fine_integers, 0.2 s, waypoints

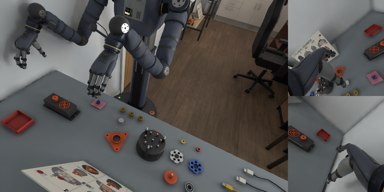R 558 -299 171, 0 0 -100, 100 0 0, 96, tips 15 -12 123, 24 105 124, 6 106 125, -10 40 70, -22 39 62. L 579 116 242, 0 0 -100, -100 0 0, 96, tips 15 12 123, 21 -106 124, 4 -106 125, -13 -107 122, -28 -104 102. Base. Camera 958 430 675, -67 -23 -70, -44 89 13
55770,-29944,17133,-22214,-22209,3,9600,1508,-1226,12299,2361,10538,12434,586,10631,12534,-971,3972,7031,-2172,3888,6221,57915,11621,24188,22212,-22211,-9,9600,1501,1197,12309,2112,-10565,12424,402,-10619,12530,-1256,-10691,12154,-2816,-10436,10223,0,0,0

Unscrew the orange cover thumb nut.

55999,-29386,17115,-22454,-21964,4,9083,1508,-375,12400,2358,9389,12534,586,9781,12534,-972,3973,6632,-2158,3948,5943,57928,11623,24200,22207,-22215,-5,9600,1501,1197,12309,2112,-10565,12424,402,-10619,12530,-1256,-10691,12154,-2816,-10436,10223,0,0,0
